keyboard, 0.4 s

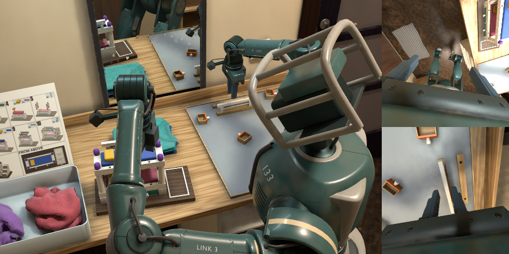R 143 1101 1476, 0 100 0, -31 0 95, 26. L -125 771 767, 0 100 0, 28 0 96, 110. Base. Camera 1205, -1 65 76, 100 1 0

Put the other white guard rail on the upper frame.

R> f22 w2
